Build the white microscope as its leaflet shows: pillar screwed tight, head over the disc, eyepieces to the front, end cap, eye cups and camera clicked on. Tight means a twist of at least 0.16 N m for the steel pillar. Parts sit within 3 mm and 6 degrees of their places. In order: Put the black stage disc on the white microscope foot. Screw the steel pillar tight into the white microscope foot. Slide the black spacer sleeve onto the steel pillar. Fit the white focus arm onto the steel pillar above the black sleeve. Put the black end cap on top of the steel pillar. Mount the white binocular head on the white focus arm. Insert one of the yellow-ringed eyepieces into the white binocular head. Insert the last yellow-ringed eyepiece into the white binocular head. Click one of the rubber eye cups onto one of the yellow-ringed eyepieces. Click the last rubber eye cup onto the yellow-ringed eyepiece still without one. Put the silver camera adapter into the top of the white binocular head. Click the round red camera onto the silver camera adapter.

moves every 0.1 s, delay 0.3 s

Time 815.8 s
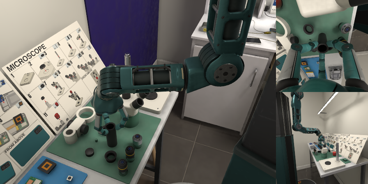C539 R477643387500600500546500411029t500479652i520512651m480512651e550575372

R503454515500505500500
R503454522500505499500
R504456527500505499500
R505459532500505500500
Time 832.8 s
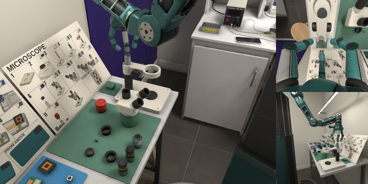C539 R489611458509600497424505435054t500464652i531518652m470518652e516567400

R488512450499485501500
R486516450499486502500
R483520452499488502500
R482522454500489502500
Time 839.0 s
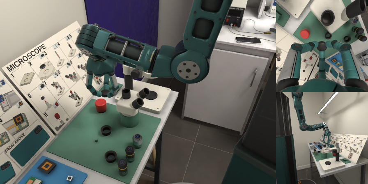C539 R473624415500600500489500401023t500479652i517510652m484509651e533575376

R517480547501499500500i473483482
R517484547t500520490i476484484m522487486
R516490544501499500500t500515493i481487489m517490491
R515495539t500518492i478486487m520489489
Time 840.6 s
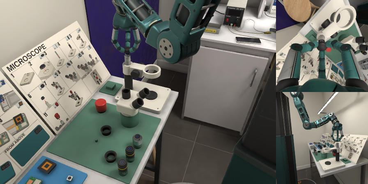C539 R490612459500600500493500400024t500479652i518510652m483510651e527572392

R500509500i481486488
R500508500i481486488
R500508500i481486488
R500505500i481486489
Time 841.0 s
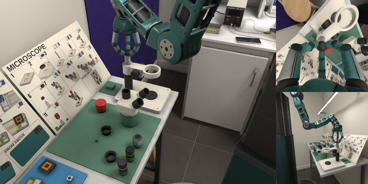C539 R489615459501600500493500400024t500479652i518510652m483510651e528572391

Rt500518491i479485486m520488488
Rt500520490i476483484m523487486
Rt500522488i474482482m525485483
Ri474482482
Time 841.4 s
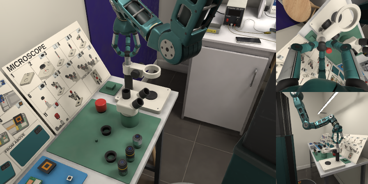C539 R489616460500600501493501400023t500479652i517510651m483510651e528572391

R500506500i474482482
Ri474482482m525486484
R501506500i474482482
Ri474482482
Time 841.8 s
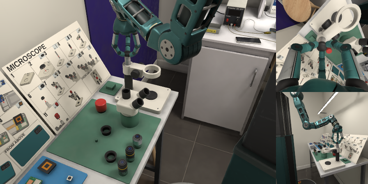C539 R489617460500600500493500400023t500480651i517510651m483510651e528572391

Ri474482482
Ri474482482
R500501501500500500500i474482482
Ri474482482
Ri474482482
R500501501i474482482
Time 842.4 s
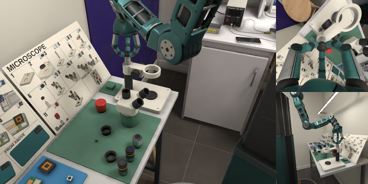C539 R489616460500600501493501400023t500480651i517510651m483510651e528572391

R500500501i474482482
Ri474482482
Ri474482482
Ri474482482
R500500500i474482482
Ri474482482
Ri474482482
Ri474482482
Ri474482482
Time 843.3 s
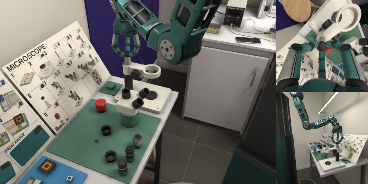C539 R489616460500600500493500400023t500480651i517510651m483510651e528572391

R500502500t500512495i485489492m515492493
R501504500t500501500i498499500m502499500
R501506500t500499500i501500500m499500500
Rt500499500i501501500m499501500
Rt500498499i501501499m499501499
Rt500498500i502501500m499501500
R500497500t500493500i507504500m494504500
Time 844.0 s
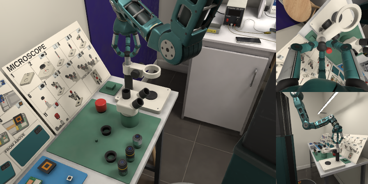C539 R489617459500600501493501400027t500478652i519511652m482511652e528573391

R500488500m492505501
R500482498500499500500t500495501i505503501m494504501
R500483494
R501485486499498500500
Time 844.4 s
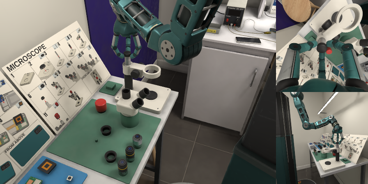C539 R490617460500600500493500400036t500473652i523513652m478513652e528572391

R501487477
R501490467500498500500
R501494457500498500500
R501500453500497500500
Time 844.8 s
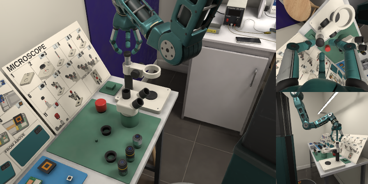C539 R490610455500600500495500400044t500470653i526515653m474515653e529573388

R501508453
R500514455499498500500
R499518461
R500519467499499500500
